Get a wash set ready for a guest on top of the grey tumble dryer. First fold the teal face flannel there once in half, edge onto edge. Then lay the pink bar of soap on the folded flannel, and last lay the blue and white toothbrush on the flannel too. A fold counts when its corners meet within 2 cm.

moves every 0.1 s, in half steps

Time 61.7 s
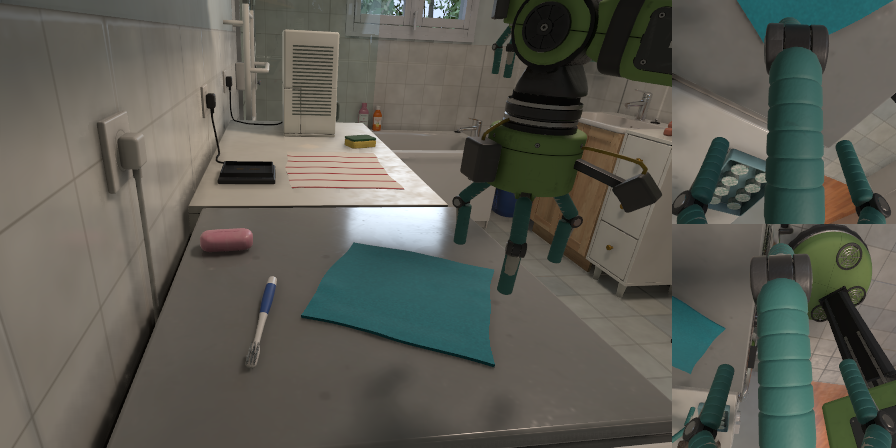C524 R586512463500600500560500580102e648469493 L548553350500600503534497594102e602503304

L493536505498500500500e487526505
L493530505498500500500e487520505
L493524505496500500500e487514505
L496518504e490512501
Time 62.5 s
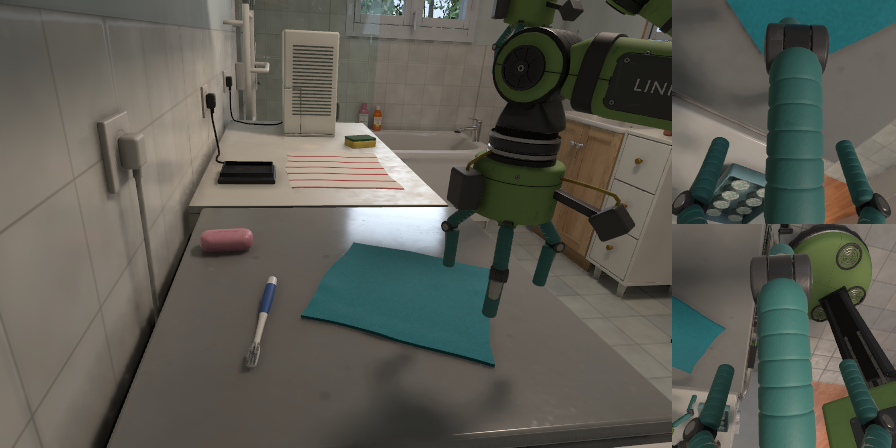C524 R586512463500600500560500580102e648468494 L546561351500600500535500594102e599508305

hold
hold
L494508501515500494492
L490516503527500489482
L487522505538498486500
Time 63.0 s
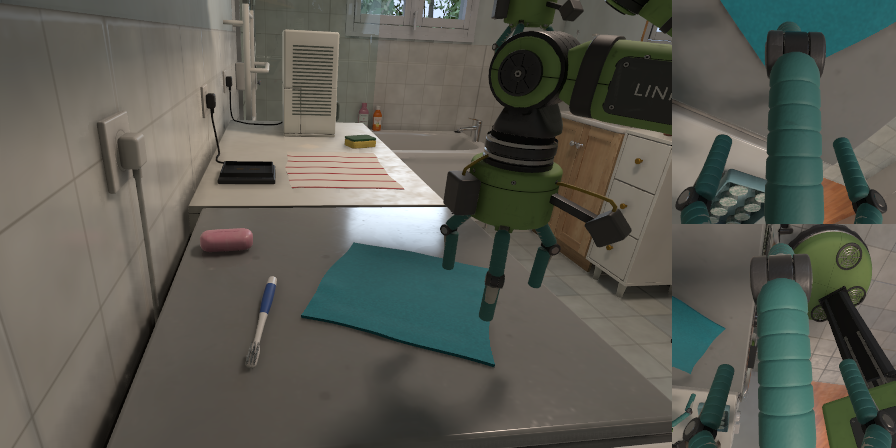C524 R586512463500600500560500580102e648468494 L546561351502600504534496594098e599508305

L485522506542498485485
L485520506544498485500
L485520506544498485489
L485518506542498487500
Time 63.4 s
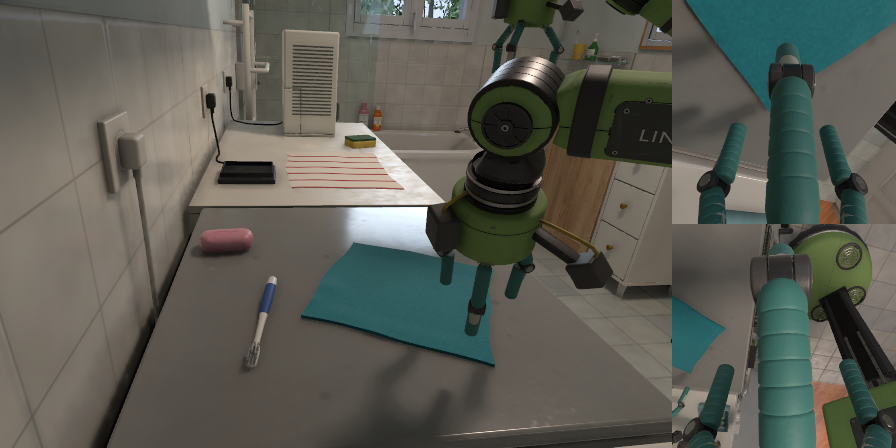C524 R586512463500600500560500580102e648468494 L543566352512594532531466589066e600509305

L487518505542498487489
L487518505542500487500
L489522505540500486497
L490538503531498489500
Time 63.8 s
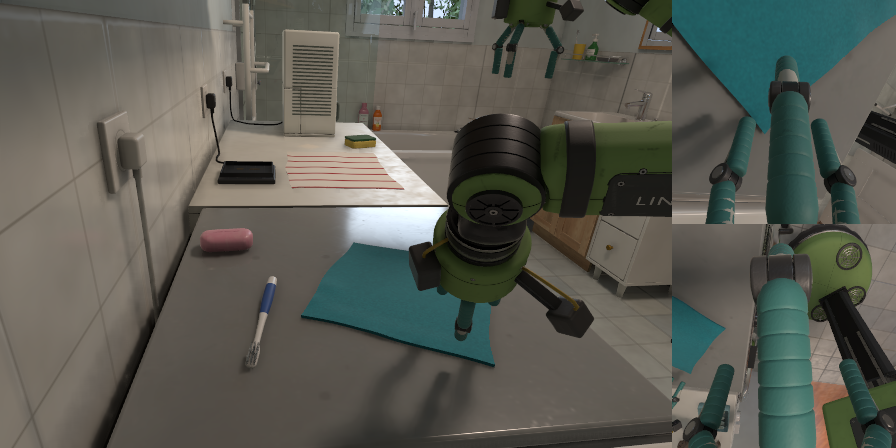C524 R586512463500600500560500580102e648468494 L541569353519582554527443577054e597509306

L490556503519498494500
L492562501508498497500
L496552500
L500532500
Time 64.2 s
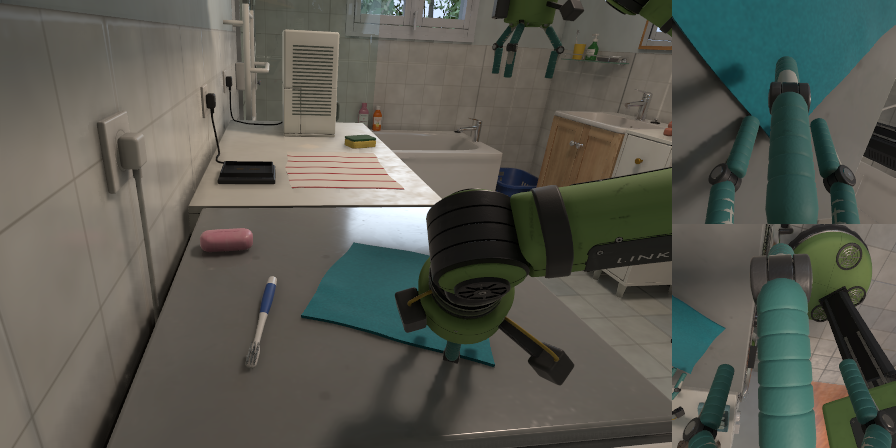C524 R586512463500600500560500580102e648468494 L539577353521577560525436573053e593510309

hold
hold
hold
hold
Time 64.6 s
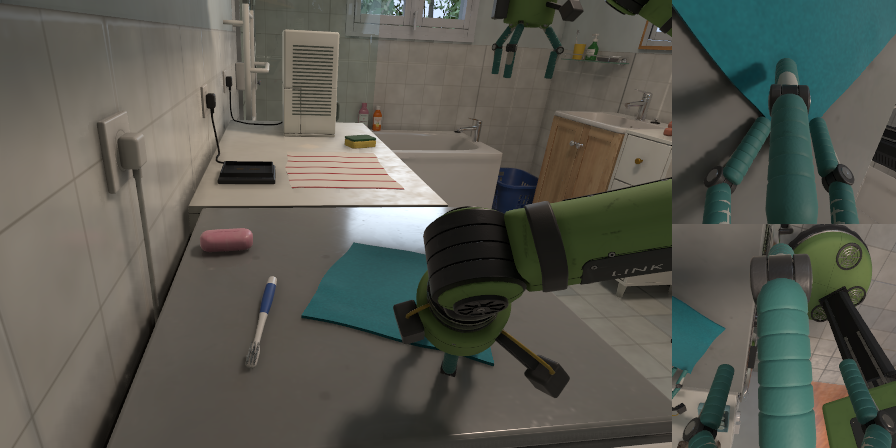C524 R586512463500600500560500580102e648469494 L540580353521577560525436573051e592511310

hold
L500502502498500500490
L500504500496502502482
hold
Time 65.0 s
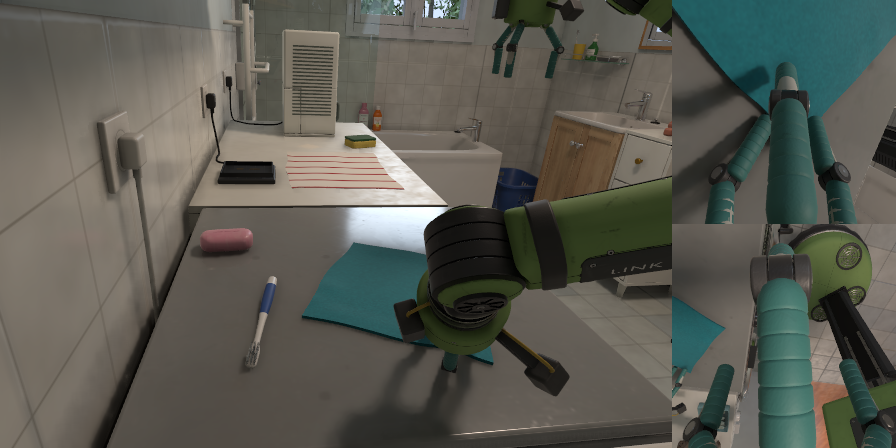C524 R586512463500600500560500580102e648468494 L540580353521577560525437573037e592511310

L498500498496500502487
L498500498496500502500
L498502498494500501490
L498504498494500501500
